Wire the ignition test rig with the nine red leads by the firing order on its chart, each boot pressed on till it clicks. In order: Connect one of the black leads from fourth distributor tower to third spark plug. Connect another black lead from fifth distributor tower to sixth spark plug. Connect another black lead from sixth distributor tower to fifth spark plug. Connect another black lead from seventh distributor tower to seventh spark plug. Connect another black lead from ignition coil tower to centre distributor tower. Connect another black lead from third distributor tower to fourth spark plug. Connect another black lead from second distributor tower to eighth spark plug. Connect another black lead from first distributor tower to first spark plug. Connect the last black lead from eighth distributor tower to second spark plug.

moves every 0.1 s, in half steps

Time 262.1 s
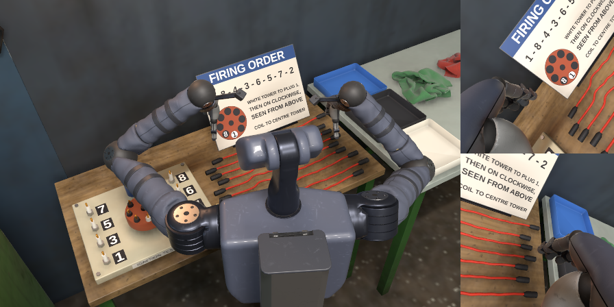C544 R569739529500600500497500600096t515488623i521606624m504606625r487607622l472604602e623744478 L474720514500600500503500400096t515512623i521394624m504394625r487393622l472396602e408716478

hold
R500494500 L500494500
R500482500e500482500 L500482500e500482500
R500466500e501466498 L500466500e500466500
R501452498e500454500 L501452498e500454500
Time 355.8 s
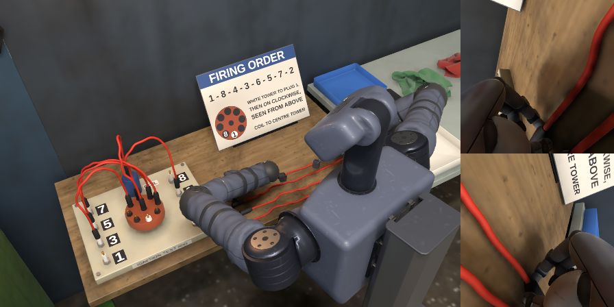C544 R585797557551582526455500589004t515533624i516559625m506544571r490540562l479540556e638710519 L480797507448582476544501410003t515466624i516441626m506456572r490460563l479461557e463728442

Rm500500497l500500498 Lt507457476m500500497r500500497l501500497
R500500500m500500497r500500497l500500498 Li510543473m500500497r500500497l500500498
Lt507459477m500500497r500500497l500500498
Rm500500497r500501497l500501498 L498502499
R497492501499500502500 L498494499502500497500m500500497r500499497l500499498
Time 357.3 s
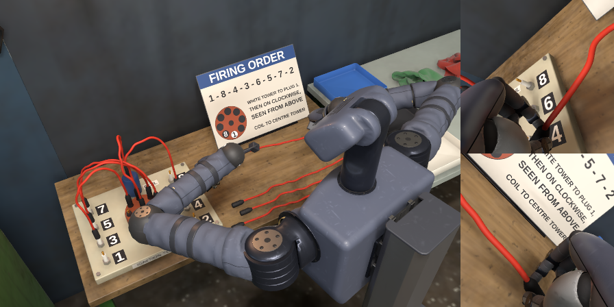C544 R561768549510599506451500587004t515533624i516559625m507545562r490542556l478542551e647701514 L468763492490599494561501420004t515466624i516440626m507455562r490457555l478458550e435714413

R405468463481502533500e466496526 L447462443518484476500t506460478i509541475
R407474463481502533500t502522492i504478491r499501500e462496525 L447472443517486478500t504467485i507535482
R408476461482502534500t502520493i504480492e463498523 L447478443518486481500t503475490i505528488m500500499l500500499
R406480457482502534500 L448484444518486481500t502479493i504523491
R406486454483502532500 L449486447519486482500l501500500
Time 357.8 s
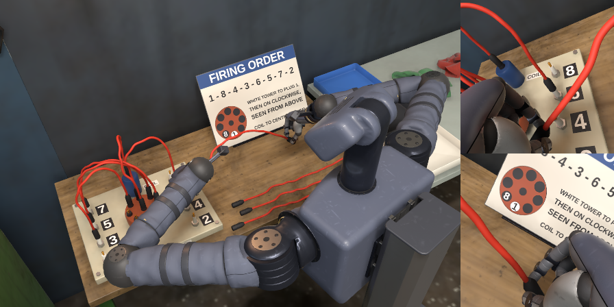C544 R534761537479597489453500588004t515533624i518559626m507545562r490543556l478542551e636701521 L454755478510599511571501430004t515467624i516440626m507454561r489457555l477458550e427712384

R406492454483504532500t503522491i502478490 L448488449519484482500t503478492m500500501
R408494454483506532500t503520493i501480492 L450490452519484482500
R410494455485506531500e443526520 L451492458519486482500
R407492455486506532500e435526519 L452494464521484483500
R406494454487508530500 L449494471522482486500
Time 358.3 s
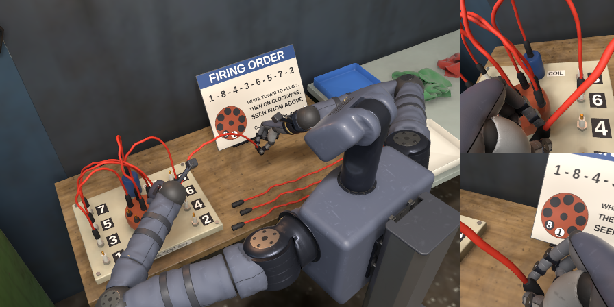C544 R507758524451584477457500590004t515533624i519559626m507545562r489543556l478542551e620708527 L441752466523592532581500441005t515467625i517441626m507454562r489457555l478458550e429709357

R406494454488512528500t504522491i501478490 L448494480522482486500
R406494454490514527500t504520493i500480492 L443492491524480485500
R407496453491516525500t505525490i502476489e410554498 L440492503526478486500
R407496448493516522500t504522492i503478491e400550491 L432494515525478488500
R403496443494514520500t503520493i504481492e394552483 L424500521524478489500
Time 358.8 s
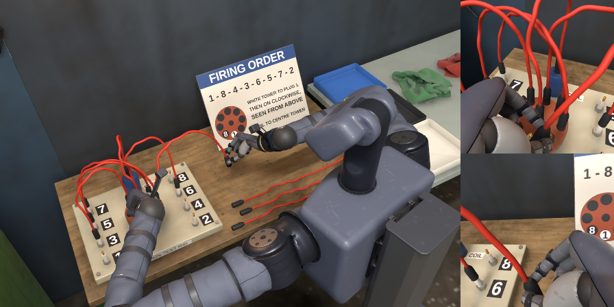C544 R480756511430568477469500595004t517533624i516559625m507545562r489543556l478542551e596721528 L425750466526579556591500458005t515467625i517441626m507454562r489457555l478458550e433708348

R403502443496514517500e393552473 L419508525524476489500
R408512444498512513500t502523492i504478491e396548465 L420516523524476492500t505473489i504526488
R416520446498510511500t503527489i503474488e405542459 L432524520523476494500t505469486i505531485
R423530449497508508500t503531486i501470484e417538455 L448530516519478496500t506465483i507534482
R435536457t506534483i502466480e432534455 L462532513517484497500t506462480i508537479
